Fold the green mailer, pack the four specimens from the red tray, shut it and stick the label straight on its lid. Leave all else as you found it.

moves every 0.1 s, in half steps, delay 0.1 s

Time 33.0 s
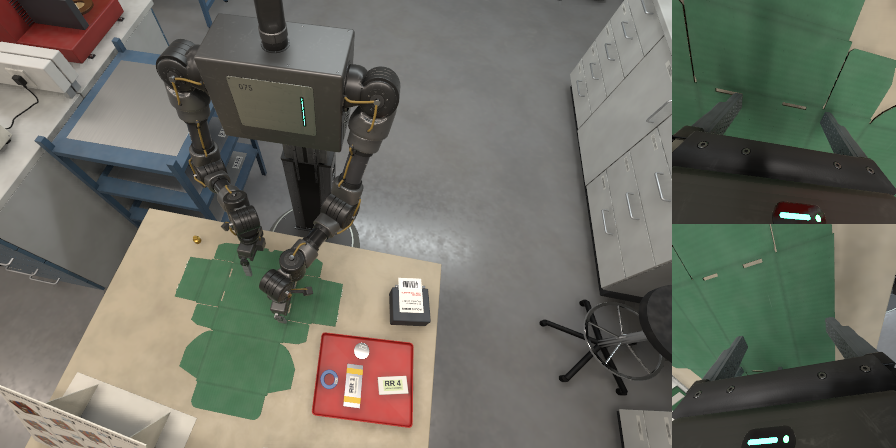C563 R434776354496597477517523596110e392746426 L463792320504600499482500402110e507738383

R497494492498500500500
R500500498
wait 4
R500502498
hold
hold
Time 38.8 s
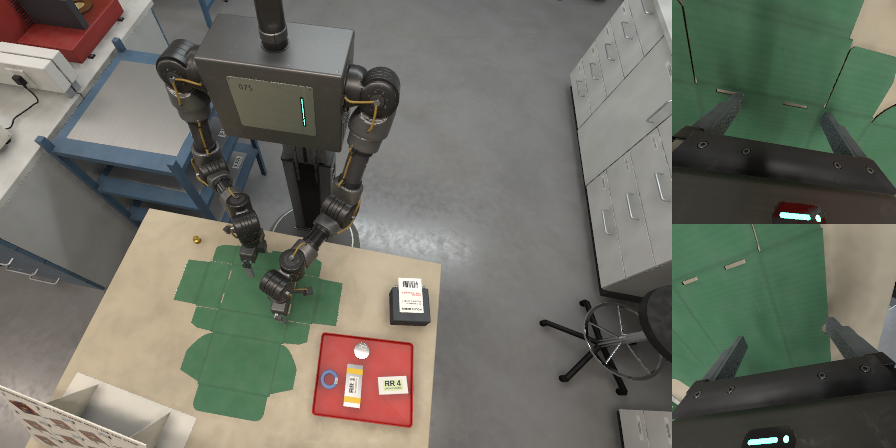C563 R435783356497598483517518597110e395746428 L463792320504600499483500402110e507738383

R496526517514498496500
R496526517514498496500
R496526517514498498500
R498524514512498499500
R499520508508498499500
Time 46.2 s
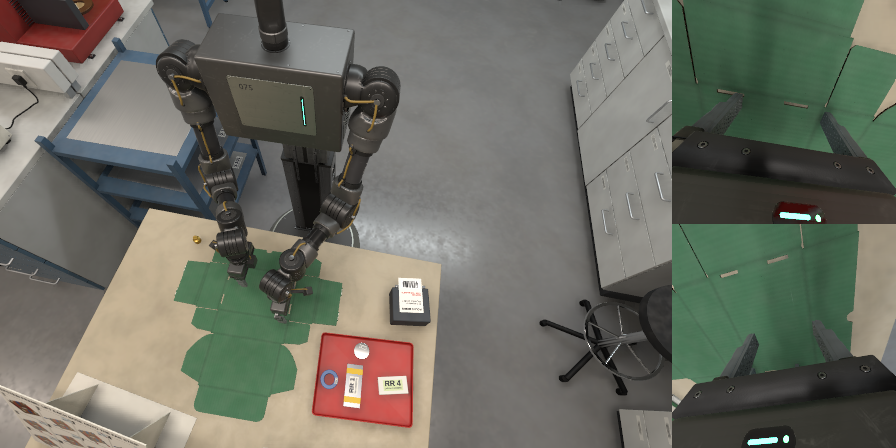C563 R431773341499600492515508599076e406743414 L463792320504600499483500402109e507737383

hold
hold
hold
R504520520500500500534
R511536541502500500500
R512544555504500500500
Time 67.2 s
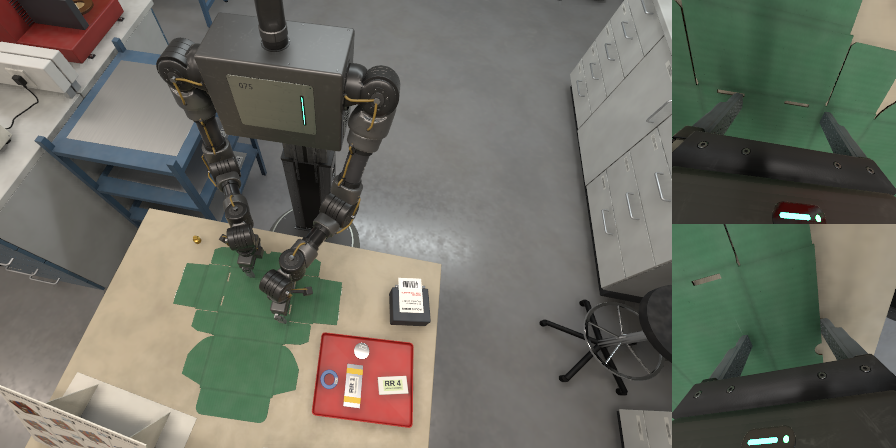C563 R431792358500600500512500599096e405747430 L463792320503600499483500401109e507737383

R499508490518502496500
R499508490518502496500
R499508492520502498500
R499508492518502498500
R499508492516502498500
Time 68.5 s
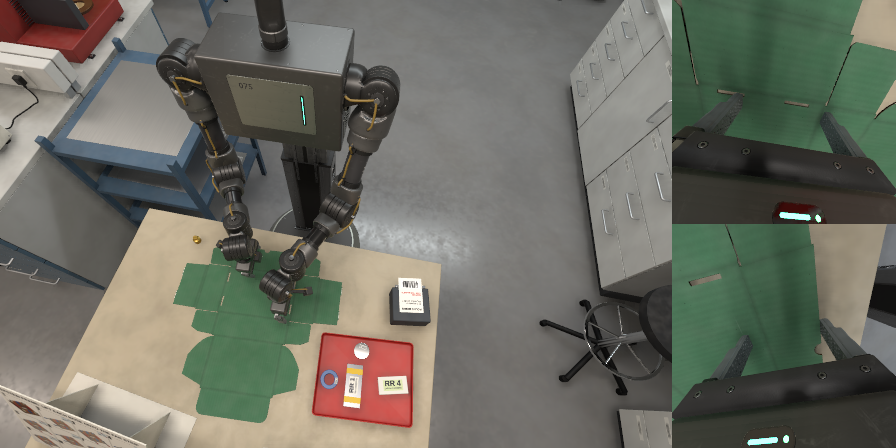C563 R431790358502599516512483598095e411745423 L463792320503600499483500401109e507737383

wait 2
L504494504494498499500
L507472505488496501500
R500518496508500499514 L506450499484494502500
L506444503484494502500
L509452523480496504500
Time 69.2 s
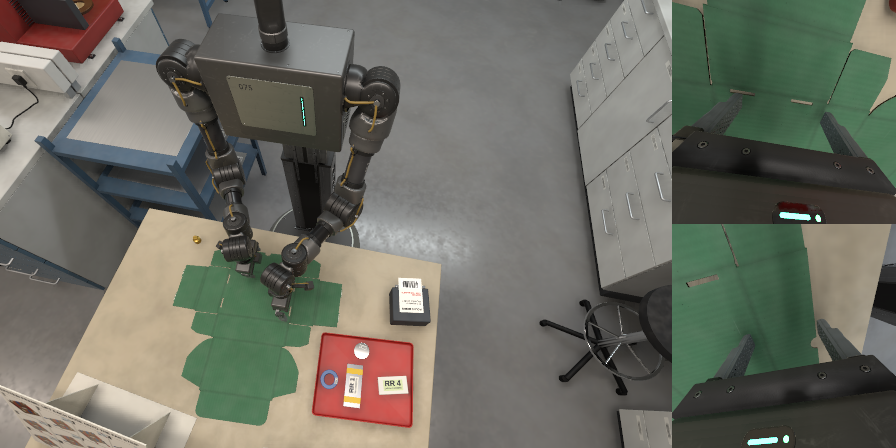C563 R431790357502599516513484598088e411745422 L464787321503600493485493401110e511739385

R498518500506500499496 L510466547476498505500
L507474562474500505500e587518524
R498518500 L505476562475502507500e591508505
R499516506510500499500 L503474564475502507500e593496485
L504472568475500507500
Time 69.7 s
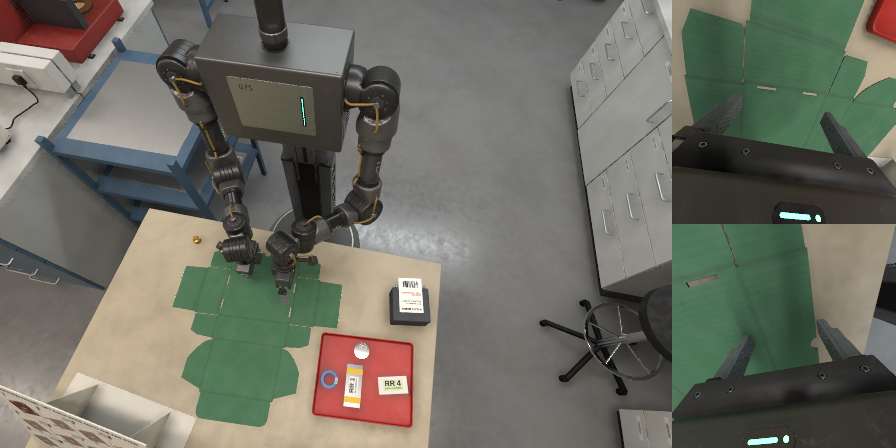C563 R431790356502599515512485598089e410745422 L466777332499596472488472405110e529743389

L506472566475500507500
L505476562474502505500
L501492558470502505500
L499510557468500506500
L498522553464500506500
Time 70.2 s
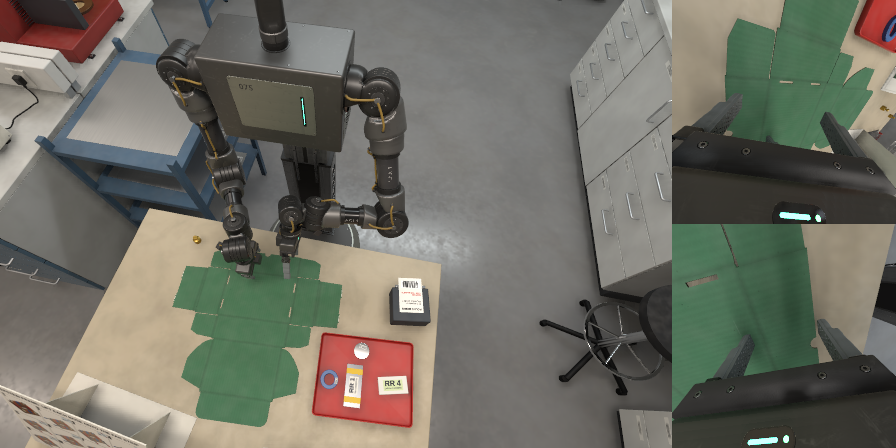C563 R431790356502599515512485598089e411745422 L466771349494586450489449414110e547733371

L496522551464500504500
L497522547462500504500
L497522545462500504500
L497520527470500504500
L497518506480500502500
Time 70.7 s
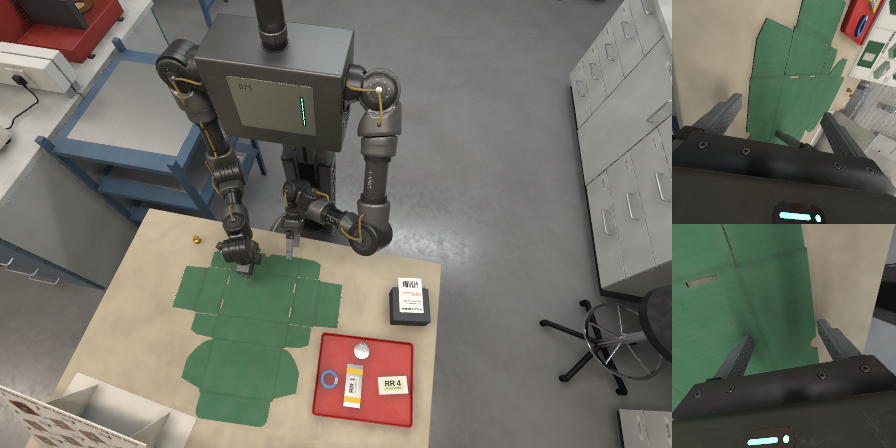C563 R431790356502599515512485598089e411745422 L466776362490565425492424435110e526720352

L498512496490498501500
L498506496
hold
hold
hold
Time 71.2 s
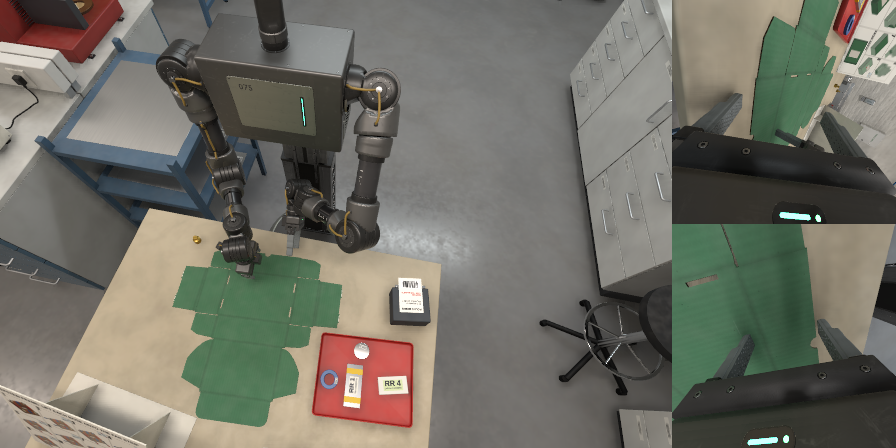C563 R431790356502599515512485598089e411745422 L466778363490558419493418443110e519720353

hold
hold
L500502496
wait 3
R499510506502500500500
R500502504496500500500
R500494502492500501500
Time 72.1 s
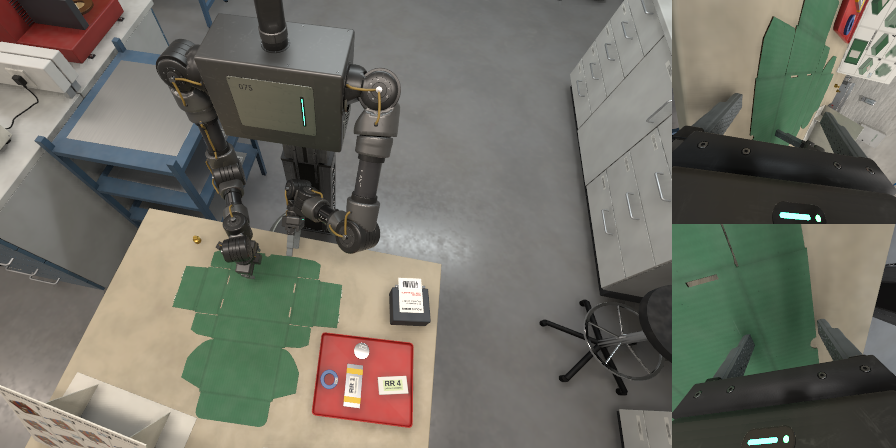C563 R431790356502599514512486598089e410745423 L466779363490558419493418443110e519720353

R500488502492500501500
R500490500494500501500
hold
R502500500
hold
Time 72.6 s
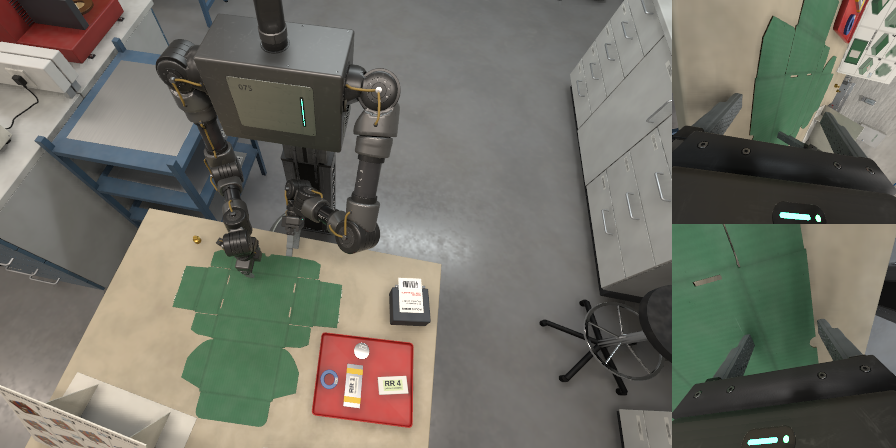C563 R431789356501600508512492599089e408746425 L466778363490558419493418443110e519720353

hold
hold
hold
R500500502
R500500502
hold
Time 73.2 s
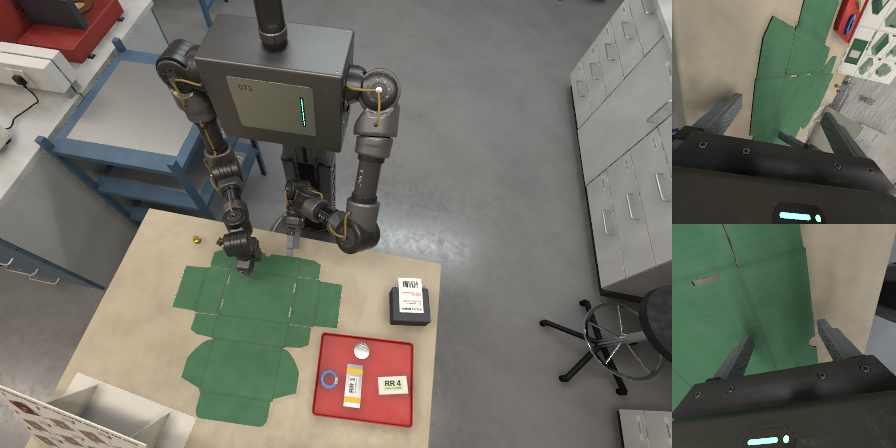C563 R432789357501600508512492599089e408746425 L466779363490558419493418443110e519720353

hold
R500506496488500501521 L498502484
R499512492478500503500 L497504472
R499516492482500502500 L497502476
R500514496492500501500
R498514500 L500500498
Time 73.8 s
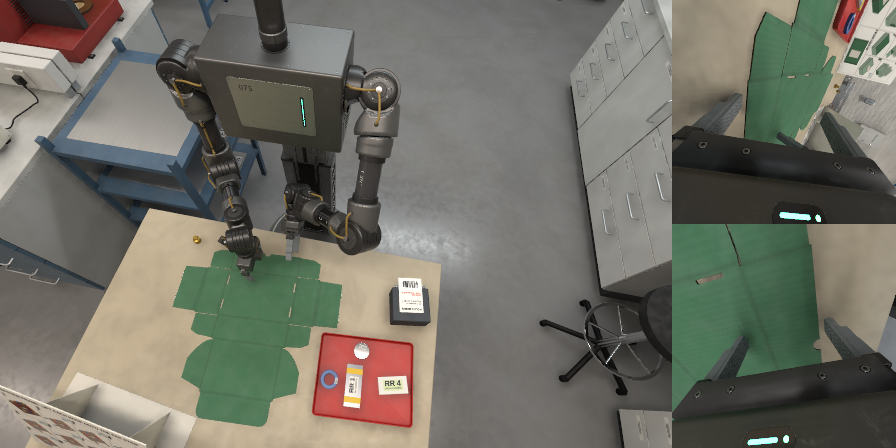C563 R431791356500600499512501599110e405747429 L466779359490558419493418443110e520718351

R500512502
R500508500
hold
hold
hold
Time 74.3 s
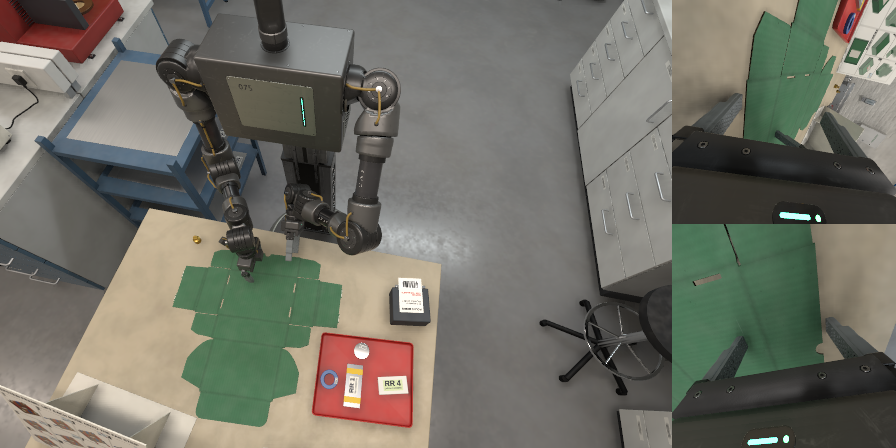C563 R431792355500600498513502599110e405747429 L466779359490558419493418443110e520718351

R500508502 L500504500
R500512502 L500506500
R500514504502500500500
R500516504
R500518504504500500500
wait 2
R500518504504500500489 L500502498500500500500
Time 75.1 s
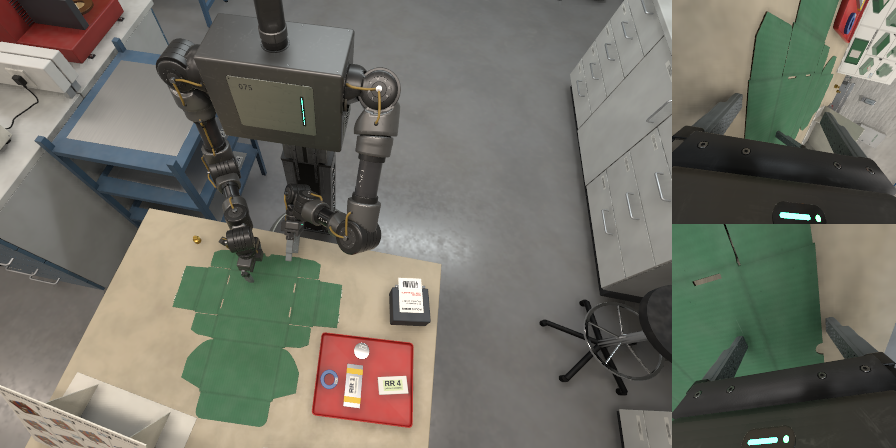C563 R431792355500600498513502599110e405747429 L466780359490557419493418443110e520718351

hold
hold
hold
hold
hold
hold
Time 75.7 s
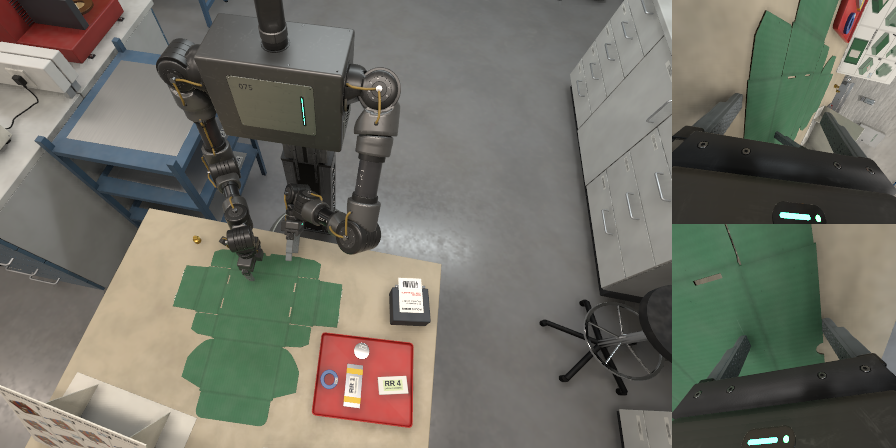C563 R431792356500600497513503599101e405747429 L466780359490557419493418443110e520718351

hold
R500516504
hold
hold
R500516504504500500497
hold
R498518504
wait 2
R498518504504500500497
R498518502504500500497
R498518502504500500497
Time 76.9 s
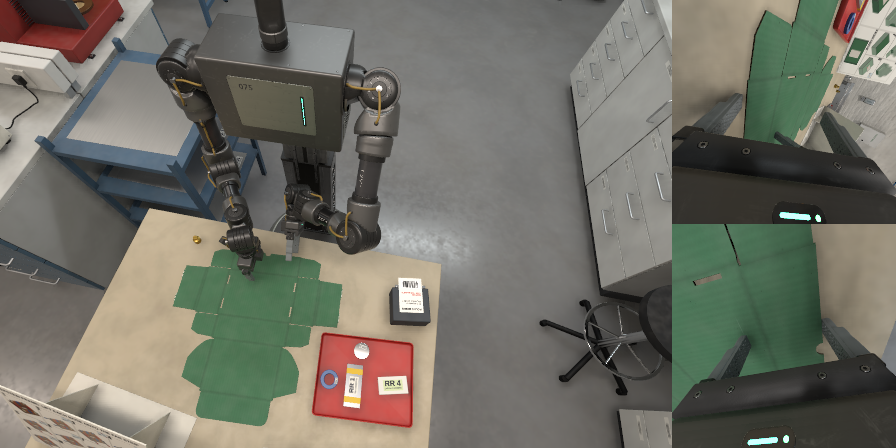C563 R431792356500600497512503599099e405747429 L466780359490557419493418443110e520718351

R498518502504500500497
R498518502504500500497
R498518502504500500497
R498518502504500500497
R498518502504500500497
R498518502504500500497
R498518502504500500497
R498518502504500500497
R498518502504500500497
R498518502504500500497
R498518502504500500497
R498518502504500500497
R498518502504500500497
R498518502504500500497
R498518500504500500497
R498518500504500500497
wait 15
R498518500504500500497
hold
hold
hold
hold
hold
hold
hold
hold
hold
hold
hold
hold
hold
R500516500508500499500
R500514500514500498500
R500512500518500498500
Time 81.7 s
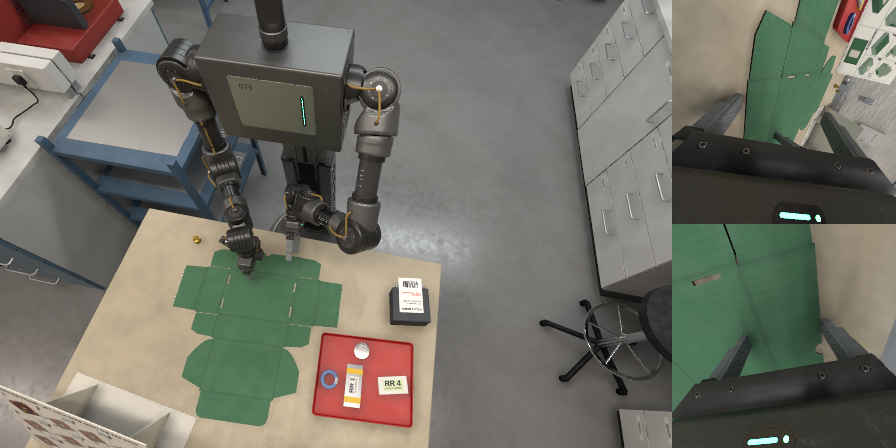C563 R431792356500600498512502599098e405747429 L466780359490557419493418443110e520718351

R500510500520500498497
R500508500522500497500
R500508500524500497497
R500508500522500497497
R500508500520500498497
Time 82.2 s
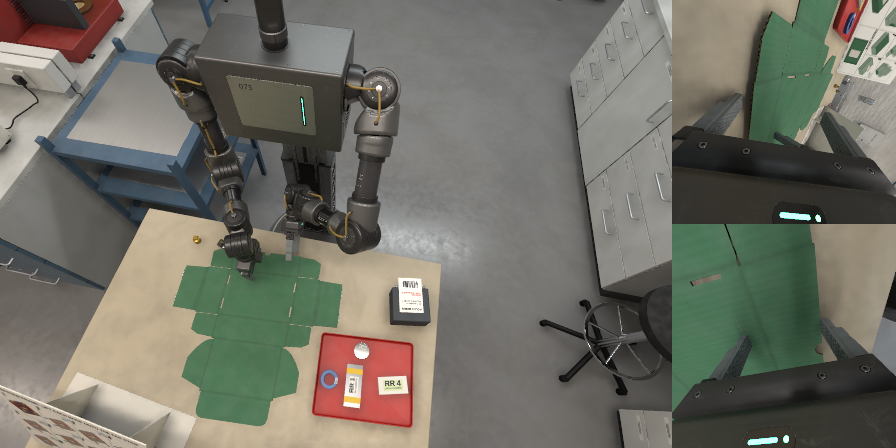C563 R431791356501600509512491599097e409746425 L466780359490557419493418443110e520718351

R500510500518500498497
R500510500514500498497 L500502496
R500512500512500499497 L499502488
R500512500510500499497 L495500478
L494500468
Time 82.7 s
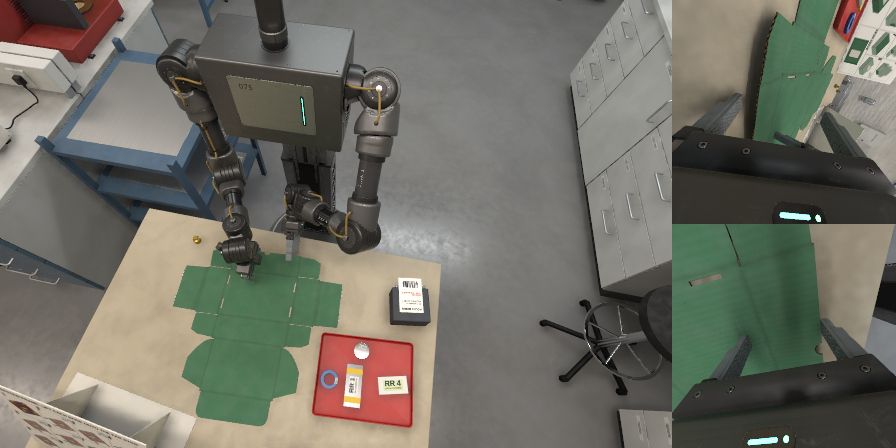C563 R431790356502599516512484598097e411745421 L466780359490557419493418443110e520718351

R500514500508500499497 L496500468
L498500480
hold
hold
hold
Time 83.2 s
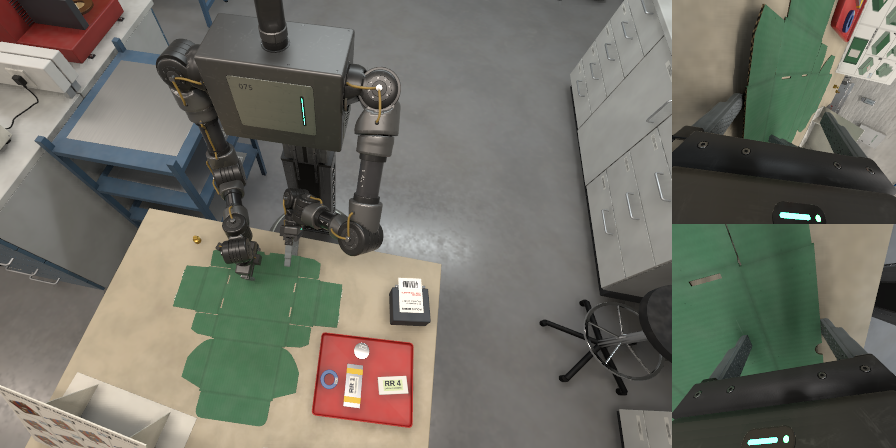C563 R431790356502599516512483598096e412745421 L465779354490557419493418443110e521716349

hold
hold
L499502490
L498500486
L498500486
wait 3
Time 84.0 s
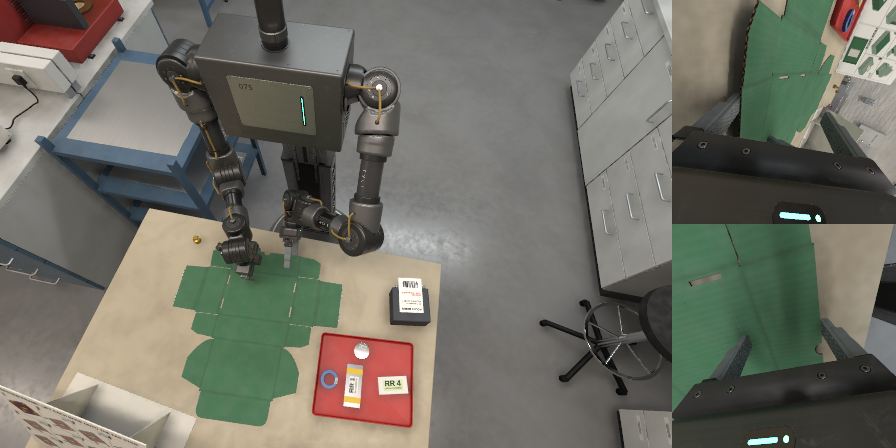C563 R431790356502599516512483598096e412745421 L465779352490557419493418443110e521716349

hold
hold
L502502496
hold
L500502496
hold
R500514500508500499497
L500502496
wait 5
R501514506506500499514
R501512512
hold
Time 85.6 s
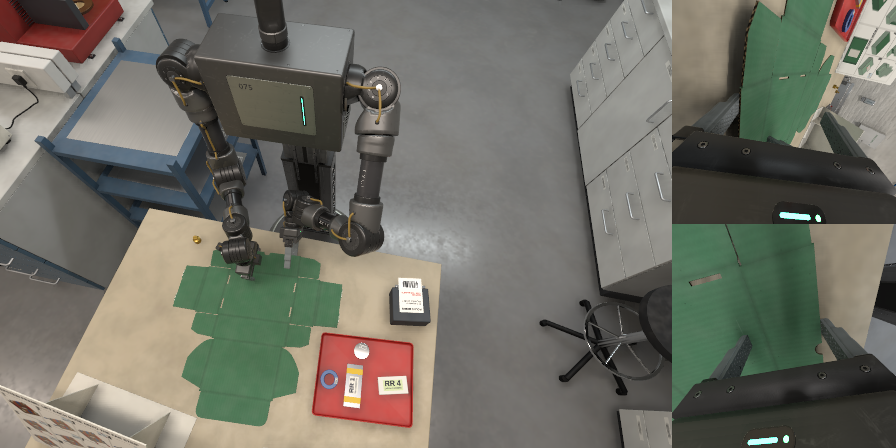C563 R432790356502599516512484598099e411745421 L465779352490557419493418443110e522716349

R499514506 L500498498
R499516506506498499500 L500492496
R499516506504498500500 L499484494
R501516506504500500500 L497478490502500500500
R501516506504500500500 L496476486504500500500
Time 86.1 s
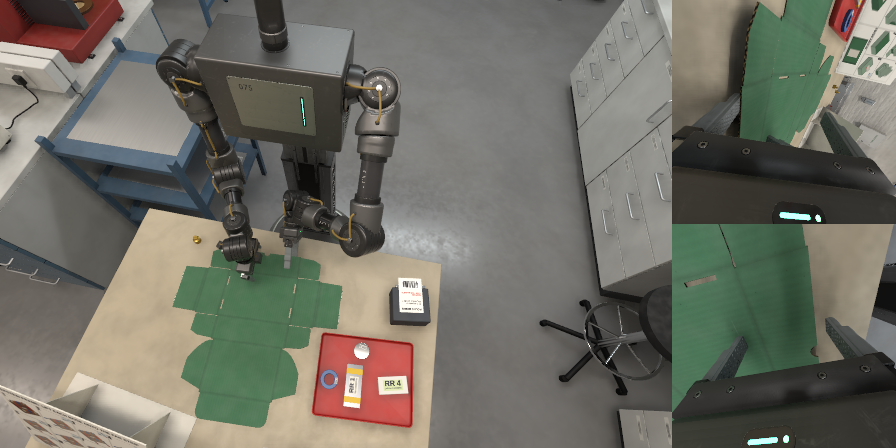C563 R432790357502599514512486598110e411745423 L465778352490557419493418443110e522715348

R499516506502500500500 L494478481510500499500
R499518506502498500500 L493480477516500498500
R499516508504498500500 L493484473524498497500
R501516508504500500500 L493488473528500497500
R501516508504500500500 L493490471530500496500
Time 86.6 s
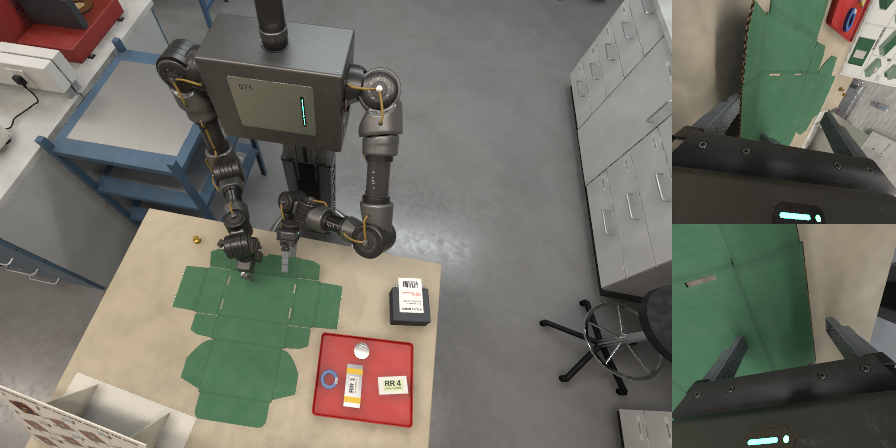C563 R432791357501600510512490599110e410746425 L464773348492567426492425434110e532717349

R501516508504500500500 L495492470528500499500
L500496480518500500500
hold
R499514506 L499498494
hold
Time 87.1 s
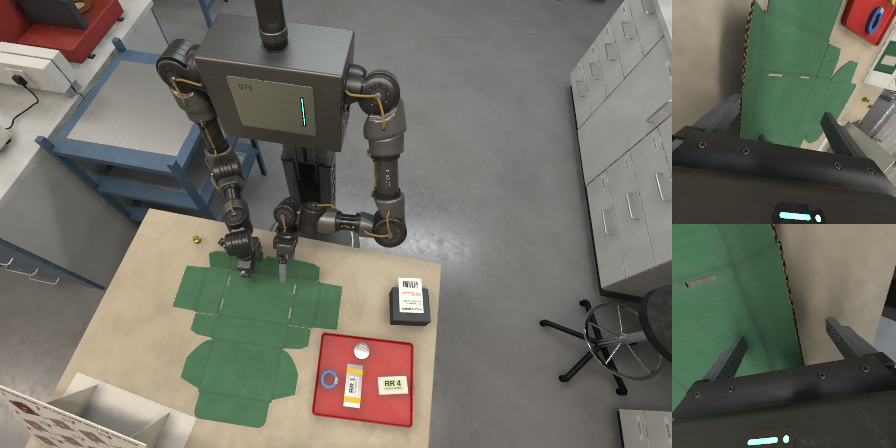C563 R432791357501600507513493599110e409746427 L463772343493580441490440420110e544728363

hold
R499512506504500500496 L500500496500500500500
R498512504500500500500
R498512504500500502496
R498510504502500502496
